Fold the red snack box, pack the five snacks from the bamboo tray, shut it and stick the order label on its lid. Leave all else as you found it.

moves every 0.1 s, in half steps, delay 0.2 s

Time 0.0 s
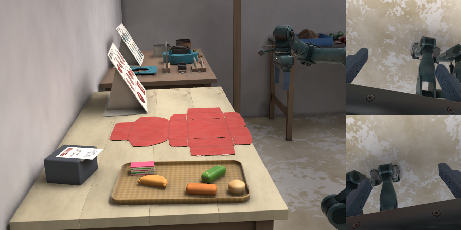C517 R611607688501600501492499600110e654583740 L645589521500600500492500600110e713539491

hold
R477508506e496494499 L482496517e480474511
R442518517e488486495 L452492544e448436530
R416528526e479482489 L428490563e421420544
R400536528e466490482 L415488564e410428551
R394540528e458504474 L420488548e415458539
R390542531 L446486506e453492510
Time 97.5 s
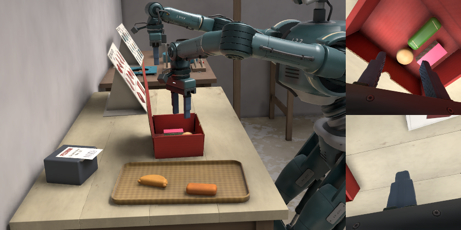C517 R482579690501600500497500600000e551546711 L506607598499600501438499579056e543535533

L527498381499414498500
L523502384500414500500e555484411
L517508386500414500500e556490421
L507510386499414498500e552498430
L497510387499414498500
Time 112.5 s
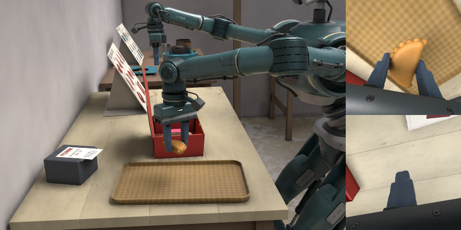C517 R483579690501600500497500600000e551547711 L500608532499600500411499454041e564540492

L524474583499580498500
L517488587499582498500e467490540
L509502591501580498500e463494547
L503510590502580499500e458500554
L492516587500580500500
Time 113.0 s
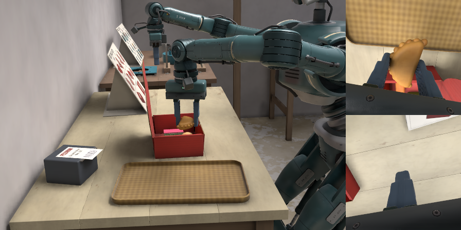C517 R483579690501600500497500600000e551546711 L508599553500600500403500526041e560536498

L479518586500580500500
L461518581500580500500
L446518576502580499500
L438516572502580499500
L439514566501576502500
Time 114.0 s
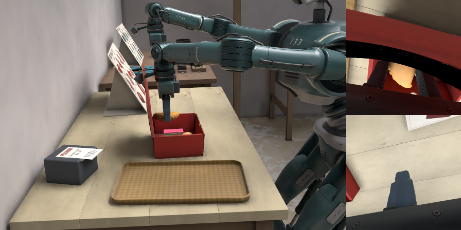C517 R482579690501600500497500600000e551546711 L494605588501600500494500600041e541545531

hold
L500516500
L500544500
L501568502
L501576502e495530505
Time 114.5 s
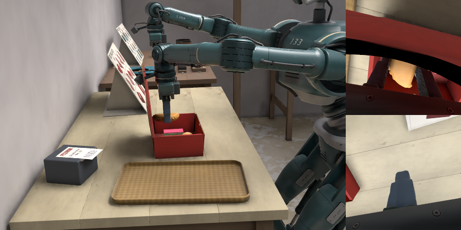C517 R483579690501600500497500600000e551546711 L494606588500600501494499600041e541545530

L498574501
L498570499
L499558498
L499546498
L500530500500500500510
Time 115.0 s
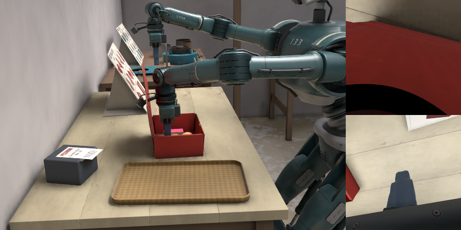C517 R482579690501600500497500600000e551547711 L493627588501600500494500600041e540553532

hold
hold
hold
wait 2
L502454499
L502408499
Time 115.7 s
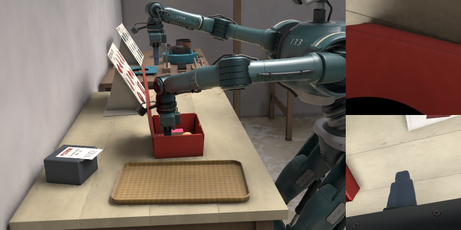C517 R482579690501600500497500600000e551547711 L493632588501600500494500600051e540557532

L500386500
L500398500
L500436500
L500476500
hold
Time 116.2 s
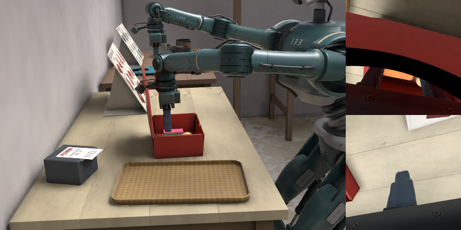C517 R483579690501600500497500600000e551547711 L494611588500600501494499600051e541547530

hold
hold
hold
R492490463496534493536e483482474 L523466486503476495485
R483482426492568484500e462472442 L548428471508450490500
R481480404491584480500 L557406458510438489500
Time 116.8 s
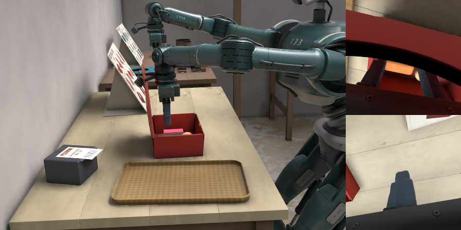C517 R483579690501600500497500600000e551547711 L494608588501600500494500600051e541546531

R482490401489586480500 L553408457509438487500
R483494405489584482500 L540404463509440485500e536452449
R483490403489584482500 L525396462509438485500
R481488404489584482500 L502394462509438485500
R477492405489586480500 L480400462509440485500
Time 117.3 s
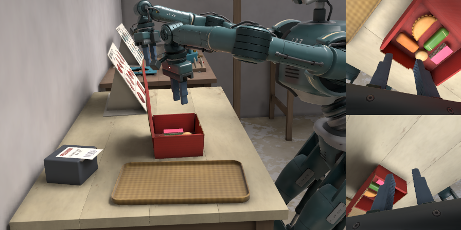C517 R478576667513598486563503578034e541542694 L506586579508599510446496584036e549535515

R479502404489586480500 L457428462509440485500
R485508411491578482500 L439464464509440487500
R491508442493550489500 L421504469509440487500
R497504480497520497500 L410536474509440487500
L405554477507440488500
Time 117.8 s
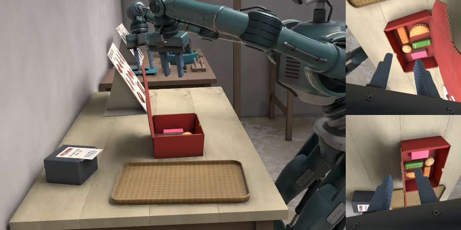C517 R474575642512594467599492514036e536543682 L498565570510596524409499542036e552528514

L412554480508444490500
L445538488504464493500
L478516495
hold
hold
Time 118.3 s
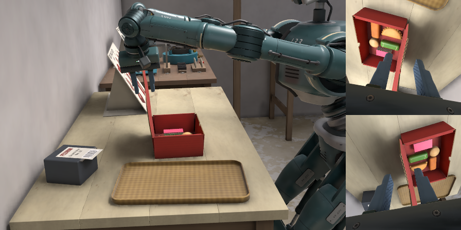C517 R473575639511593465599491505036e536544682 L477575564507593535401509495036e545537524

hold
hold
R501498502
hold
R501500502
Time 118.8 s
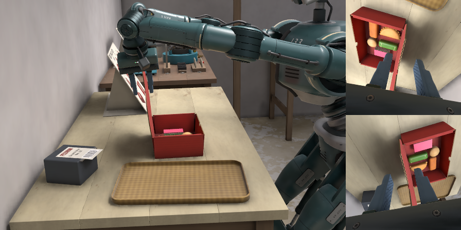C517 R473575639511593465599491505036e536544682 L477576564506593535401509495036e545537524

R501500502
hold
hold
R504530499 L504532501
R510560499499500498500 L506564500
R510580499 L508574498499500498500
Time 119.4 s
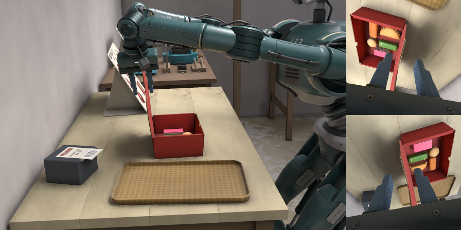C517 R473575640511593465599491505036e536544682 L477576564506593535400508495036e545537524

R507576496501500498500 L507564496501500498500e499520482
R503548497 L506538498
R501516498
L500500500
R500500500498500501464 L500500500499500498464
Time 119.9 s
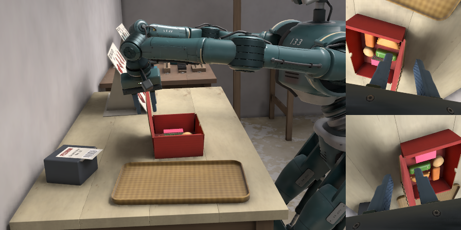C517 R475591639512593466599489505036e537553688 L478591563507593535401510495036e545542519

R500500500
hold
hold
hold
hold
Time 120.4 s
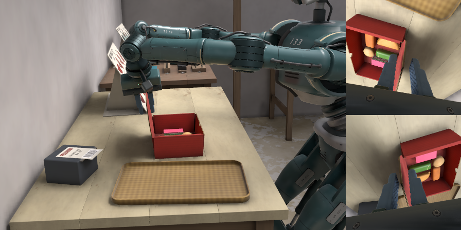C517 R475591639512593465599489505014e537553688 L478591563508593535401510495018e545542519

hold
hold
R508498500502518501500 L508498500499480502500
R516496500505540503500 L517496502495458503500
R526494497505558505500e531492564 L524496506495440505500
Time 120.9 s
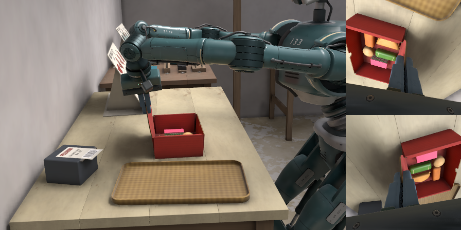C517 R475591639511593465599489504002e537553688 L478591563507593535401510494002e545542519

R531494494505570505500 L529498509495430503500
R536494488505578505500 L533498516495422503500
R535496485505584503500 L533500522495416503500
R534498479503586505500 L532502527495414503500
R530500473502586506500 L530504529495414505500
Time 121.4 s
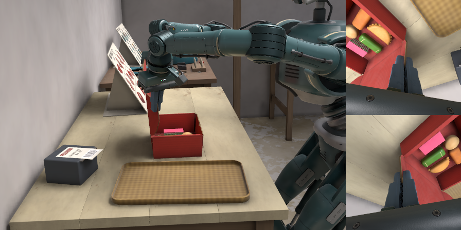C517 R483590638486594470585495447002e544551703 L485590566483595528422504438002e554535506

R529502470500586508500 L529506530498416509500
R528506466499586511500 L527508532501416510500e502440555
R524506467495578514500 L523508533502422514500
R521508472494568516500 L521510532502430516500
R522510480493550520500e488492476 L521514524504450522500
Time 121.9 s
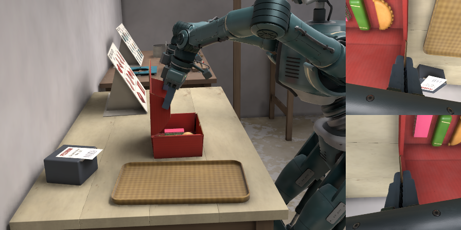C517 R490591631461592491523501403002e545547703 L492591573461592504487499401002e558520511

R524512488495530526500e497496495 L524520514505470526500e500486525
R526516495496512532500e504506509 L529526507502486532500e496502507
R525520502498502538500e509516518 L532532502498498538500e491510504
R526526504499496542500e507524517 L532536502496504540500e480528501
R526530504499496542500e503530512 L531540500494504541500e467544509
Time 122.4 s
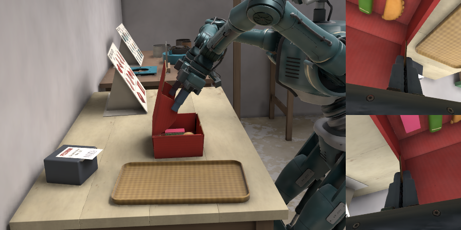C517 R496595627439579502492496400002e543546699 L498595577440580491519504402002e558513522

R526532504501496541500 L527540499496502540500e461546525
R526532504500496539500 L525540500496502538500
R519526503502496531500 L518532499495502528500
R514518496501494520500e491500482 L512524499495502520500
R513516486500492515500e478430448 L506520498495502514500
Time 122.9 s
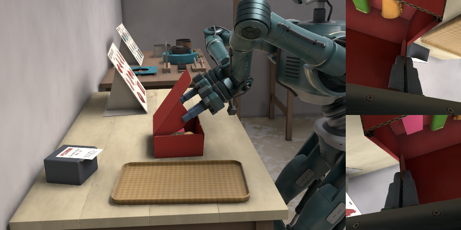C517 R502602629415553499497494400002e543555701 L505602577416553492514506401002e550522526

R513516493502494514500e473370404 L506520498495504514500e481540507
R508516500506492515500e479356365 L506520498493506514500e482550503
R503516503508492514500e492386359 L504520501491506515500e482544509
R501510504504494507500e501438409 L502514501e490524511
hold
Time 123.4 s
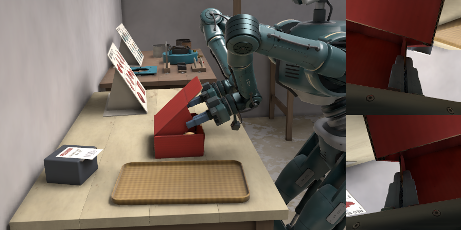C517 R505607629406535497502496400002e538536683 L507607576407536493509504400002e545532531

R498500501
hold
hold
R499500498500498500524
hold
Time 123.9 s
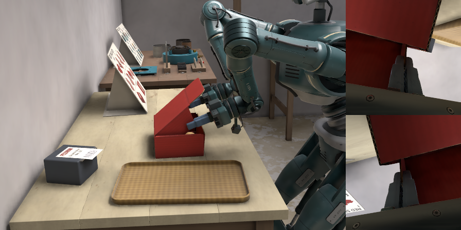C517 R505608629406533496503497400002e538529671 L508607576406533493508503400002e544534532

hold
hold
hold
hold
R507498502505500495500
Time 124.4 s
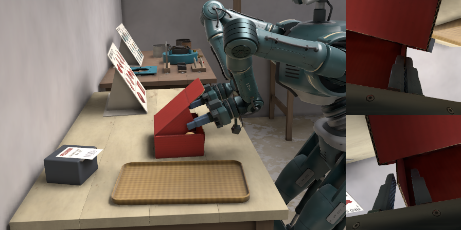C517 R505608629406533495504497400026e538529671 L508607576406533493508503400002e544534532

R534482503519492476500e524468543
R563464502533486460500e542450572
R578452498542488454500e546446564 L498506501499500498500
R579446494547490452524e542450534 L498506501
R570436490550480456500e550440524
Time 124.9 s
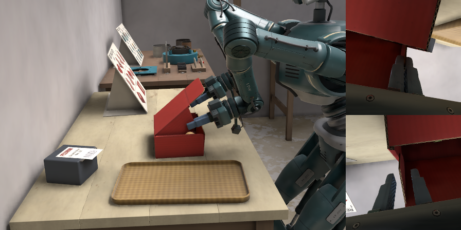C517 R514603630414551497511512401026e543523679 L508607577406533493508503400002e543534532

R557424489550464462500
R545412490543448468500
R534402489538438471500
R517404487534434472500
R497420482534434472500
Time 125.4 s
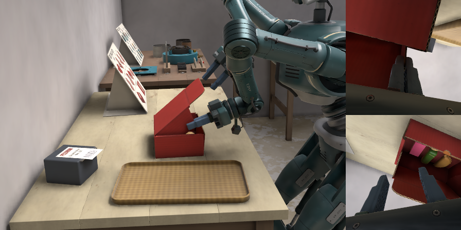C517 R530584627435576502548543423050e558507689 L508608577406532494508503400002e543535532

R463456468532436473500
R431494456532438473500
R410518449531440475500
R409526452527444478500e436528436
R427540466521460484500e451526447
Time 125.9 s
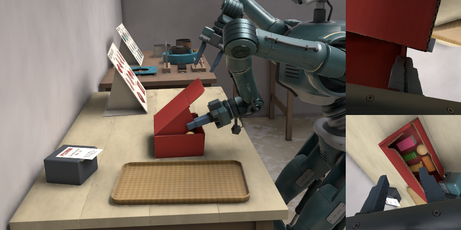C517 R522571619457590495588541477050e561508696 L508608577406532494508503400002e543535532

R454554481511478493500
R484552496504492499500
R507540502
R514538505
R509546504
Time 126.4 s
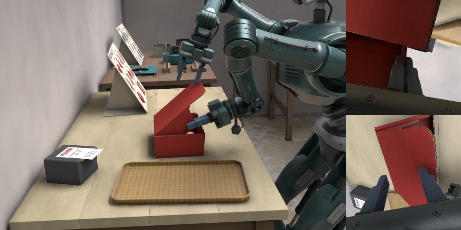C517 R510582612467594497594533505050e549515685 L508608577406532494508503400002e543535532

R499548502
R490546501
R486536502
R486526502
R486520502
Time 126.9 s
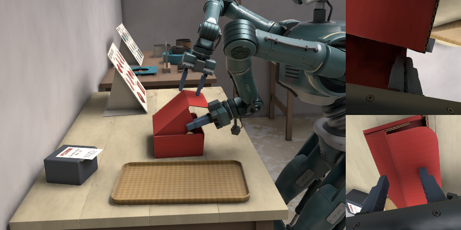C517 R511591613467594497594533505050e547519685 L507608576406532493508502400002e543535532

R490516503
R499506502501500496500
R505494503501500487500
R505486503502502483500
R504484501502502483500
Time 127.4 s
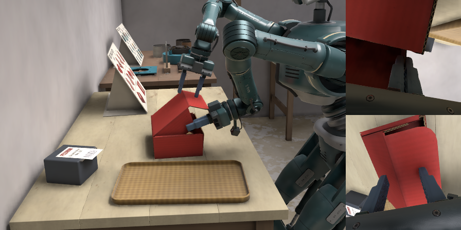C517 R510592613469595497595531506050e546520685 L507608576406532492509501400002e543536533

R502492499
hold
R500500500500500500500
hold
hold
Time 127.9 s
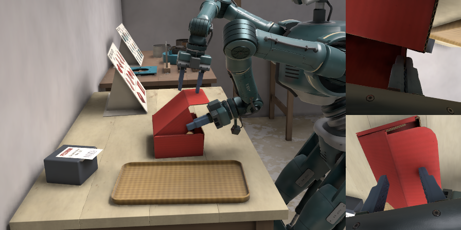C517 R511589613480598498598520505050e545521684 L507608576406533493508502400002e543535532

R500502500 L500500500502502499524
hold
hold
L500500500500500500500
hold
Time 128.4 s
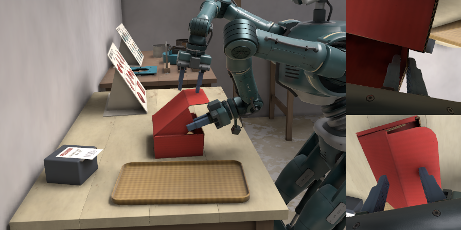C517 R511589613480598498598520505050e545521684 L507608576406534494508503400016e543535532

hold
L506500498498498499500
L536496495485488490500
L567490487474480480500
L566480466477484467500e515462488
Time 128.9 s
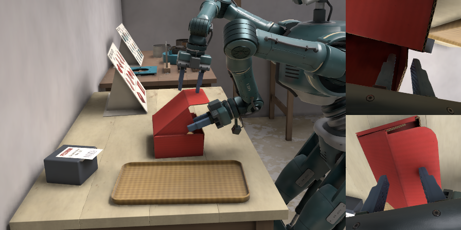C517 R511589613480598498598520505050e545521684 L509608576406534492509501400026e543535532

L543472443489490457500
L508466430503498450500
L480464431514504445534
L447458456522508442500
L424452485529512445500
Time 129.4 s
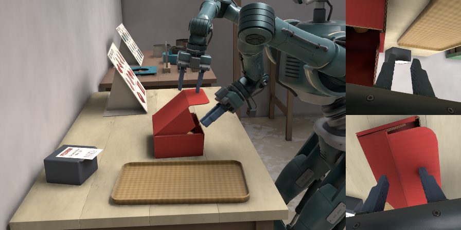C517 R511589613480598498598520505050e545521684 L519602564425563480514486402026e551525520

L408452506532514448500
L406460510532512450540
L406486521531512453534
L407514531531510454500
L414532535529506459500
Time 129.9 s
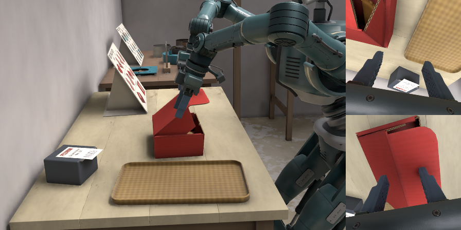C517 R511589613480598498598520505050e545521684 L500592561459591504504506400065e565523499

L425536536526504466500
L438540547522504474500
L455548564516504481500
L470552580508502490500
L481554592503500495500
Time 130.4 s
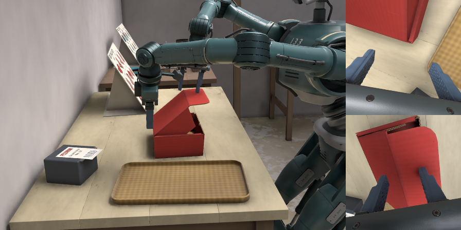C517 R511589613480598498598520505050e545521684 L479599571493595530504530405090e547540515

L491558591
L501564581
L509570564
L518572545
L517556526
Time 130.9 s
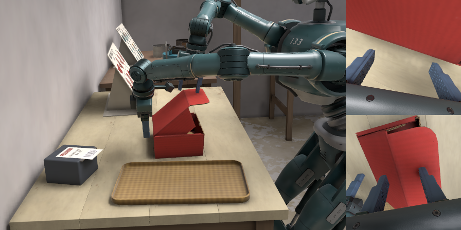C517 R511589613480598498598520505050e545521684 L475616594498594534505534406090e540551535

L509528512
hold
hold
R500502500
R503506503501500498500
R506512507500500494500
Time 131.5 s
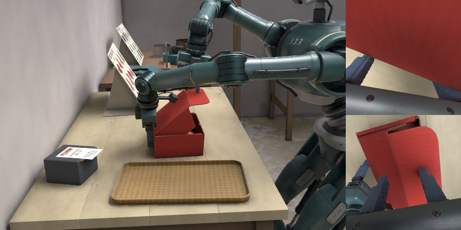C517 R511589613480598498598520505050e545521684 L477625599497594534505534406090e539556538

R507518504500500492500 L502502499
R505524503
R500530500
R496534501501500504500e497504495
R492530500501500510500
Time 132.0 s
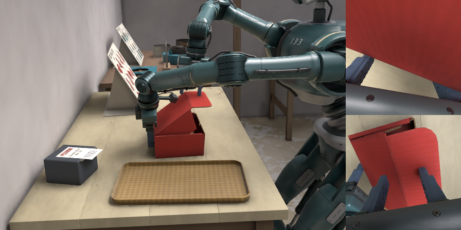C517 R513593614485599498599515505050e544522684 L477625599497594534505534406090e539556538

R487524499500500515500
R483514498498500517500
R482508501499500519500
R479508499499500519500
R481514497500500516500
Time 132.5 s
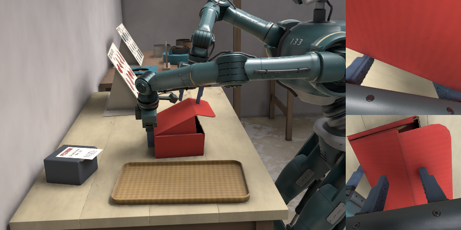C517 R511599613477597498597523505051e544523684 L477625599497594534506534406090e539556538

R481516497500500515500
R481518499500500515500
R486516502499502513500
R492516502499502513500
R500520500498500517500
